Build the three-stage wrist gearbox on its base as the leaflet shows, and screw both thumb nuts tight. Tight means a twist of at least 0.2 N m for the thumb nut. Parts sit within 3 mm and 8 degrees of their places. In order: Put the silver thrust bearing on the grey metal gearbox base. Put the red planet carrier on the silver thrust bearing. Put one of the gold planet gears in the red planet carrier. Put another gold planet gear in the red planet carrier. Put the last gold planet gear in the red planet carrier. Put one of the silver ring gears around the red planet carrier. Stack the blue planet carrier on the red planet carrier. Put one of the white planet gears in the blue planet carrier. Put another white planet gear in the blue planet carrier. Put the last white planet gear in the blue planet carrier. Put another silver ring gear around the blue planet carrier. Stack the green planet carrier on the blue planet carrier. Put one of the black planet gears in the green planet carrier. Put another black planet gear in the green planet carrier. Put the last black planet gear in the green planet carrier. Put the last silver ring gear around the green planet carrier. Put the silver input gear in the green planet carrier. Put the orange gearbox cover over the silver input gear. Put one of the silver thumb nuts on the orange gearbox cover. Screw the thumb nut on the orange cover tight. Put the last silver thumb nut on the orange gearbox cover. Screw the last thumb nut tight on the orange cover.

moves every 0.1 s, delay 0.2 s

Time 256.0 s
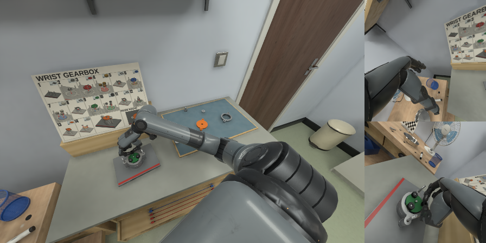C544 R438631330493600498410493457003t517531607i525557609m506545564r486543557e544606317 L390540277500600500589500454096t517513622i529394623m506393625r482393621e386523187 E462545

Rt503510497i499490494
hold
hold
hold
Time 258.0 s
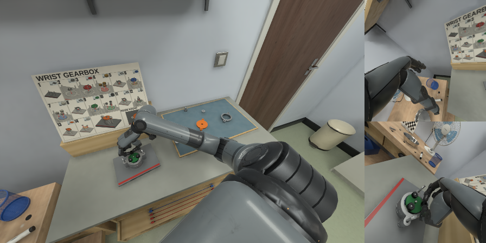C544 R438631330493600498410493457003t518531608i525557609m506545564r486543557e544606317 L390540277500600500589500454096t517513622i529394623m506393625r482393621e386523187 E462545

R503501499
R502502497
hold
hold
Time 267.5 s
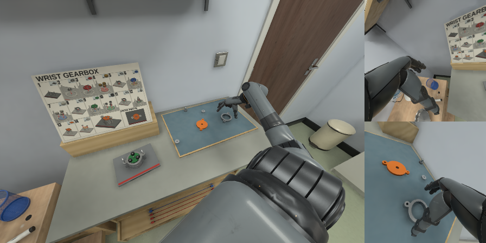C545 R572633406499600502421498561096t516487622i529606623m506607625r487540567e589592304 L390540277500600500589500454096t517513622i529394623m506393625r482393621e385523186 E462545

hold
R500510499500501500500t500503501i499493502m500497500
R500519499t500505502m500495500
R500520500t500504501
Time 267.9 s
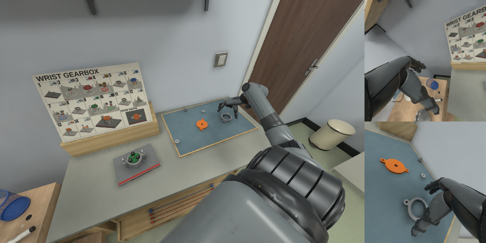C544 R573633406500600503421498562096t516487622i529606623m506607625r487540567e590592304 L390540277500600500589500454096t517513622i529394623m506393625r482393621e386523187 E462545

R499516500t500505501i500498500m500496500
R499509500t500502501m500500499
R500502500t500507502i500498500m500498500r500500499
Rt500501500i500501500m500499500r500500501
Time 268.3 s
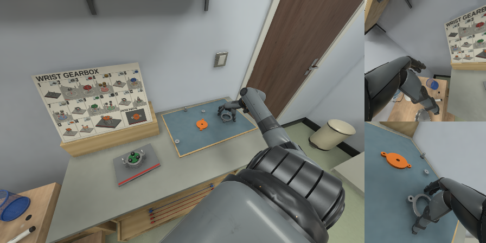C545 R573641406500600503422498562093t517491623i528599625m506602625r487540567e588594303 L390540277500600500589500454096t517513622i529394623m506393625r482393621e385523186 E462545

Rt500504501i500497501m500496501r500500499
Rt500510502i500493501m500492501r500500497
Rt501521503i499488501m500488500r500500497
Rt501527502i499486501m500486500r500500497
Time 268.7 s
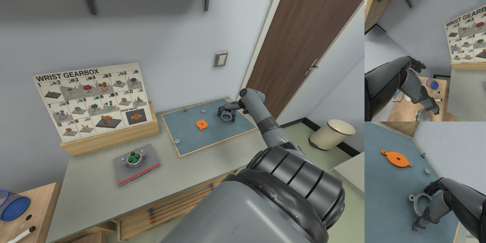C544 R573642406500600503422498562087t517496624i528599625m506600625r487540567e588594303 L390540278500600500589500454096t517513622i529394623m506393625r482393621e386523187 E462545

Rt501524499i499489500m500489499r500500497
Rt501521498i499489500m500490499
Rr500500497
R499502501t502521498i499489500m500489499r500500497
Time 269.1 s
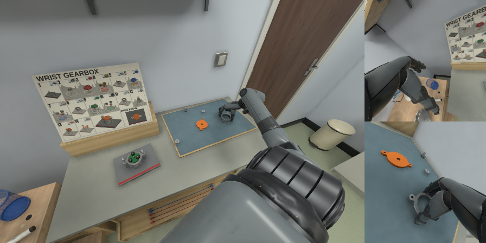C544 R573641406500600503422498562065t517508627i527589626m506591625r487540563e588594303 L390540278500600500589500454096t517513622i529394623m506393625r482393621e386523187 E462545

Rt502522497i499489499
Rr500501497
Rt502524497i499489499
Rt502526497i499487499m500488498
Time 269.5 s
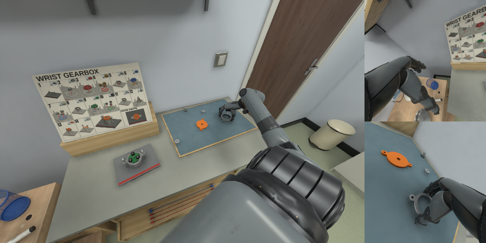C544 R573642406500600502422499563064t516507625i527587626m506589625r487540559e588594304 L390540278500600500589500454096t517513622i529394623m506393625r482393621e386523187 E462545

R500500500m500487498r500501499
R499493500
R497485500500501501500
R488479498500502501500
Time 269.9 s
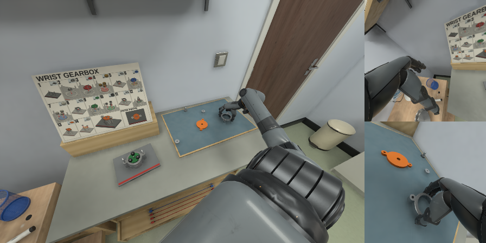C544 R573641406500600502422499562064t516507625i527587625m506589625r487542557e588594303 L390540277500600500589500454096t517513622i529394623m506393625r482393621e386523187 E462545

R478479496500503500500
R465482494501503500500
R455486493500504500500
R451490492500504500500
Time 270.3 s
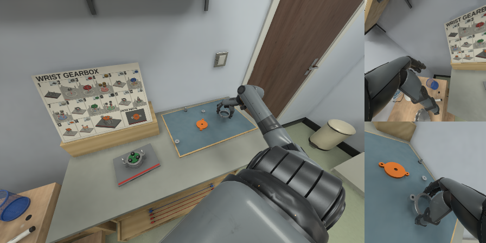C544 R565633405500600503424498565064t516507625i527587625m506589625r487542557e589594302 L390540277500600500589500454096t517513622i529394623m506393625r482393621e385523187 E462545

R450492492500504501500
R450493492500504501500
R450493492500504500500
R450493491501504500500
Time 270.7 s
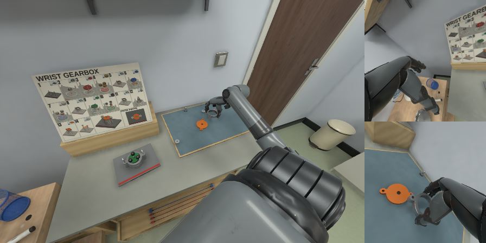C545 R544629401499600503428498570064t516507625i527587625m506589625r487542557e587598300 L390540277500600500589500454096t517513622i529394623m506393625r482393621e386523187 E462545

R451493489501504501500t503527496r500501500
R452493486500504501500
R452493484500504500500
R453493481500504500500
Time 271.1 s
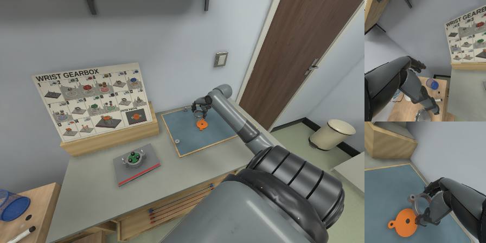C544 R522626396499600504433497574063t516508625i527587625m506589625r486542557e582601301 L390540277500600500589500454096t517513622i529394623m506393625r482393621e386523187 E462545

R455493479500504501500
R456494476500504501500
R458494473500505500500
R459493471500505500500
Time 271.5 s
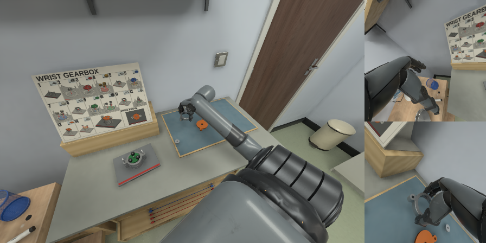C544 R502623387499600503438497578063t517508624i527587625m506589625r486543557e575605303 L390540277500600500589500454096t517513622i529394623m506393625r482393621e386523187 E462545

R460493469500504500500
R462494467500504500500
R463494466500504500500
R465494464500504500500
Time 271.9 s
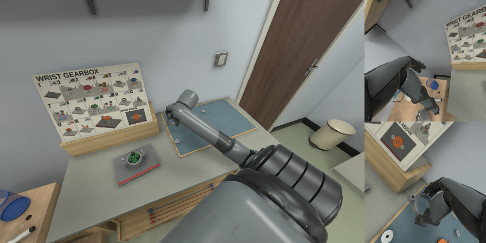C544 R484621374500600504444497583063t517508624i527587625m506589625r486543557e567609304 L390540277500600500589500454096t517513622i529394623m506393625r482393621e386523187 E462545

R466494463500504500500
R467494462500504500500
R467494461500504500500
R468494461500504500500
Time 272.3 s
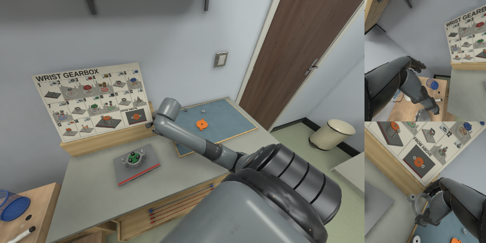C544 R469618358500600504449496586063t517508624i527587625m506589625r486543557e557612304 L390540277500600500589500454096t517513622i529394623m506393625r482393621e385523187 E462545

R468494461500504500500
R468495461499504500500
R468497462499504500500
R470500464500504500500
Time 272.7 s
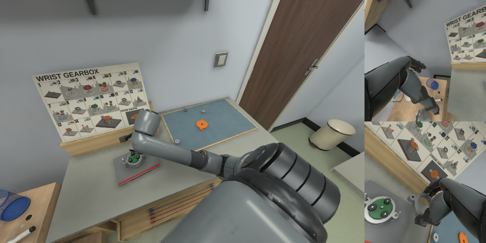C544 R455616341500600505455496589063t517508624i527587625m506589625r486543557e544615304 L390540277500600500589500454096t517513622i529394623m506393625r482393621e386523187 E462545

R474505469500503500500
R483510478500503500500
R491513488500503500500
R497509495
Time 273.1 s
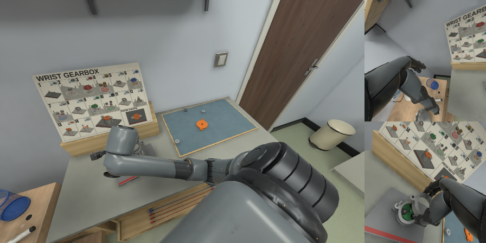C544 R443617326501600505460496592063t517508624i527587625m506589625r486543557e531616301 L390540278500600500589500454096t517513622i529394623m506393625r482393621e386523187 E462545

hold
hold
hold
Rt501526497
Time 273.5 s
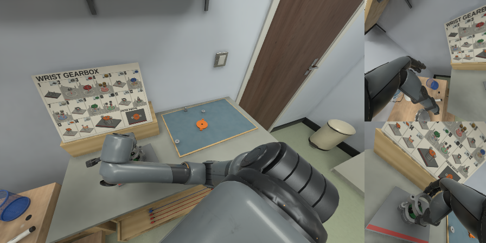C544 R441620324501600505462495593063t517508624i527587625m506589625r486543557e529617298 L390540277500600500589500454096t517513622i529394623m506393625r482393621e386523187 E462545

R500502500500501499500
R500504501501501497500
R500504501501500497500
R500503500
R500501499500502500500
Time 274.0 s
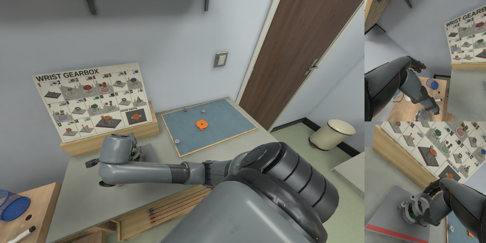C544 R441621324504600506463496593063t516508624i527587625m506589625r486543557e529617299 L390540277500600500589500454096t517513622i529394623m506393625r482393621e386523187 E462545

R501500500
R501500500500499500500
R500501500500496500500
R500501500
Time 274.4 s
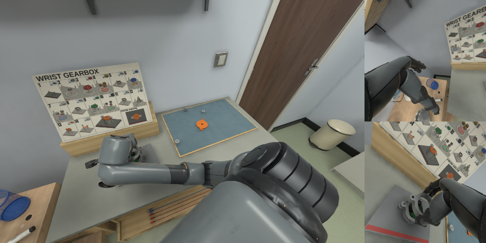C544 R442622324504600506464496593063t516508624i527587625m506589625r486543557e529617298 L390540277500600500589500454096t517513622i529394623m506393625r482393621e386523187 E462545

R500501500500501500500
R500501500e499499503
R500501500
hold
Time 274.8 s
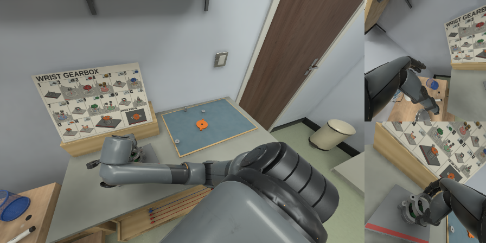C544 R441623324504600506463496593063t516508624i527587625m506589625r486543557e529617298 L390540277500600500589500454096t517513622i529394623m506393625r482393621e386523187 E462545

hold
hold
R500502499
R500504499
R500504500
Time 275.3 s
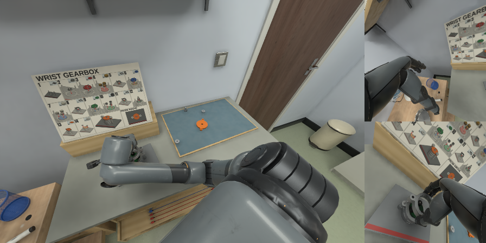C544 R442623324504600506463496593063t516508624i527587625m506589625r486543557e530617299 L390540277500600500589500454096t517513622i529394623m506393625r482393621e386523187 E462545

R500504500
R500503501
R500502501
R501501500500501500500
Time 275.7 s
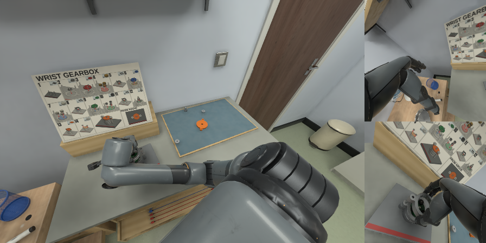C544 R441625324504600506463496593063t516508624i527587625m506589625r486543557e530617299 L390540277500600500589500454096t517513622i529394623m506393625r482393621e386523187 E462545

hold
R501500499
R501501499
R500501499500499500500
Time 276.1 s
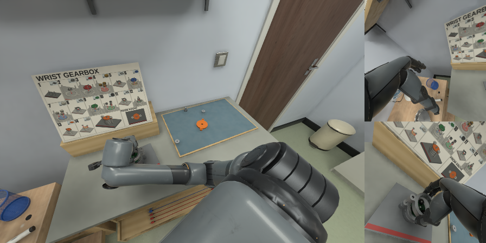C544 R442625324504600506464496593063t516508624i527587625m506589625r486543557e531617299 L390540277500600500589500454096t517513622i529394623m506393625r482393621e386523187 E462545

R499501500500498500500t503526497i500487499m500487497
R499502500
R500503500
R500504500
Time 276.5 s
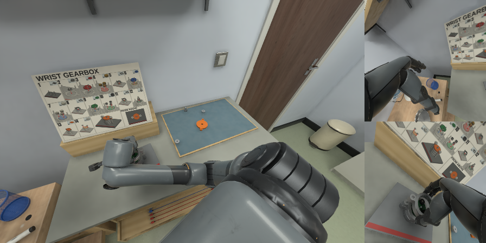C544 R441626324504600506462496592063t516508624i527587625m506589625r486543557e531617299 L390540277500600500589500454096t517513622i529394623m506393625r482393621e386523187 E462545

R500504500500501500500
R501504500
R501505500
R500505500
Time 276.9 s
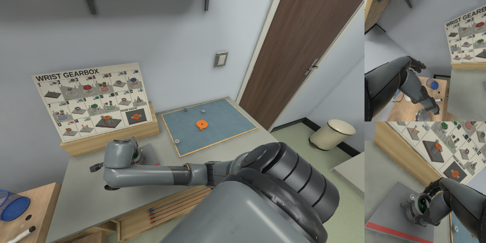C544 R441628324504600506463496593063t517508624i527587625m506589624r486543557e532617298 L390540277500600500589500454096t517513622i529394623m506393625r482393621e386523187 E462545

R500504500
R501504500
R501504500
R500503500
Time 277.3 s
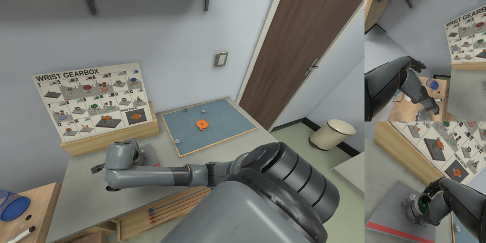C544 R442630324504600506463496593063t517508624i527587625m506589624r486543557e532618298 L390540277500600500589500454096t517513622i529394623m506393625r482393621e386523187 E462545

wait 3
Rt501514499i500494500m500493499
Rt500501500i500499500m500499500
Rt500499500i500501500m500501500
Rt500499500i500502500m500502500
Rt500499500i500502500m500502500
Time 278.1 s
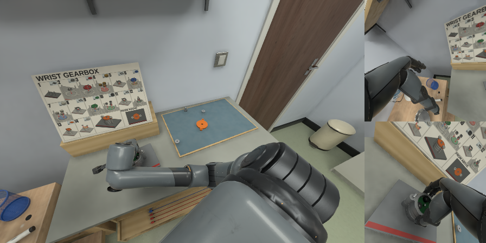C544 R442631324504600506463496593065t517507624i527587625m506589624r486543557e533618298 L390540277500600500589500454096t517513622i529394623m506393625r482393621e386523187 E462545

Rt500498500i500503500m500503500
Rt500492500i501507500m500506500r500499504
Rm500505501r500499505
Rr500499505
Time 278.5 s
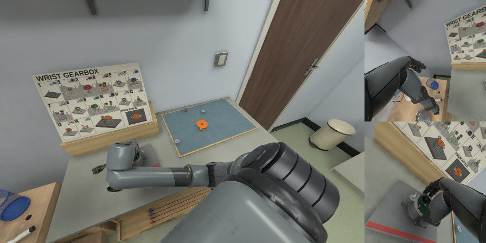C544 R442631324504600506463496593069t517505624i527590625m506592624r486543557e533618298 L390540277500600500589500454096t517513622i529394623m506393625r482393621e386523187 E462545

Rr500499505
R500494500r500499505
R501483500r500499504
R501475500
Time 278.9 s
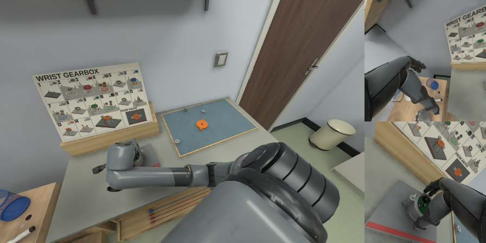C544 R442631324504600506463496593083t517497624i528596625m506597625r487542562e533618298 L390540277500600500589500454096t517513622i529394623m506393625r482393621e386523187 E462545

R501472501
R506475506
R515482514e506497509
R524490522500500501500e519498509
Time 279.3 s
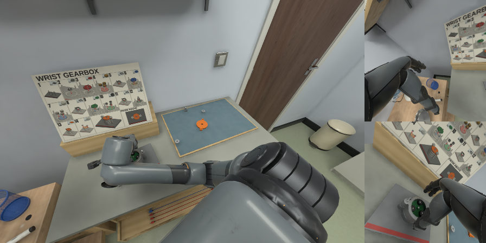C544 R442622324504600506463496593083t517497624i528596625m506597625r487541566e529617299 L390540277500600500589500454096t517513622i529394623m506393625r482393621e386523187 E462545

R532496530e530499507
R537500534
R538503535
R536505535501499500500
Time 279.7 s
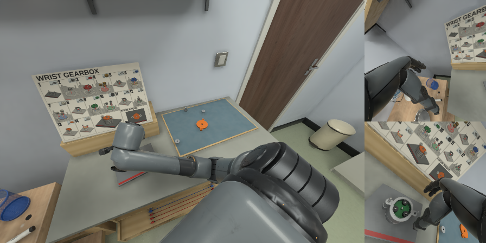C544 R451616333503600506463496593083t517497624i528596625m506597625r487541566e537616302 L390540277500600500589500454096t517513622i529394623m506393625r482393621e386523187 E462545

R534505536
R533505538500500501500
R532505540500500501500
R530505541e523492503
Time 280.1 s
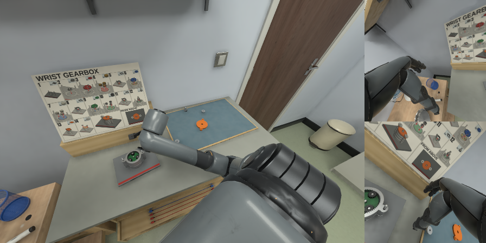C544 R467618349503600506462495592083t517497624i528596625m506597625r487541566e551615302 L390540277500600500589500454096t517513622i529394623m506393625r482393621e386523187 E462545

R528505542
R526504543501499501500
R525504544
R523504545
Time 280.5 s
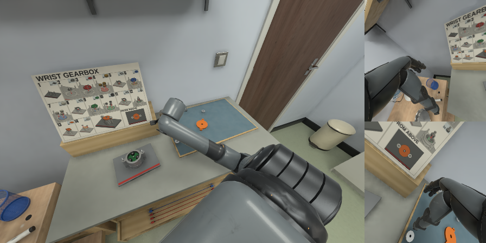C544 R480620368502600506461496592083t517497624i528596625m506597625r487541566e561612303 L390540277500600500589500454096t517513622i529394623m506393625r482393621e385523187 E462545

R521504546500500501500
R519505546
R518504547
R518504547501500501500
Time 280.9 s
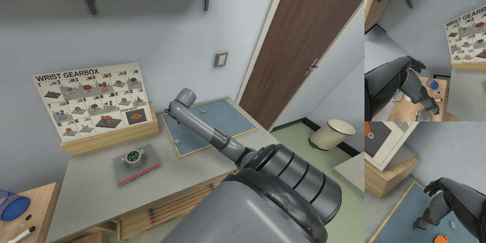C544 R490622388500600505460495592083t517497624i528596625m506597625r487541566e563608308 L390540277500600500589500454096t517513622i529394623m506393625r482393621e386523187 E462545

R518504547
R517505545
R516506543501499500500
R513509535
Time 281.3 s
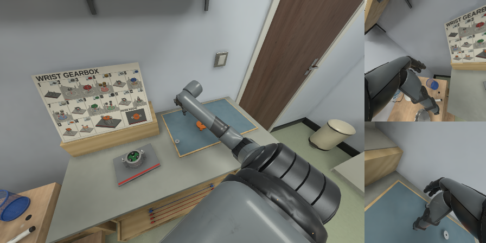C544 R498624409499600505460495592083t517497624i528596625m506597625r487541566e561603316 L390540277500600500589500454096t517513622i529394623m506393625r482393621e386523187 E462545

R509510524501500501500
R504508512
R501504504
Rm500503499
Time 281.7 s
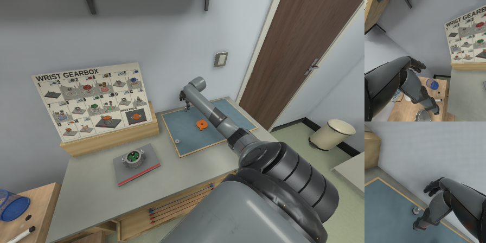C545 R504627424498600505460494591083t517497624i528596625m506596625r487541566e557598322 L390540277500600500589500454096t517513622i529394623m506393625r482393621e386523186 E462545

Rm500503499
Rm500504499
R499503502t500504499i499494500m500496499
R499505502t500509500i499488500m500490500
